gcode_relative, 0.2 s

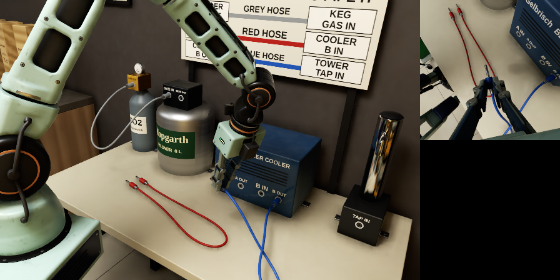R 370 -274 921, 21 27 -94, 77 -63 -1, 15. Base. Camera -338 -428 1358, 88 24 -41, 27 -96 3

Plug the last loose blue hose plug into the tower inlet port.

G91 G1 X3.8 Y-57.2 Z12.6 A-0.4 B-0.2 C-9.3 S0.0
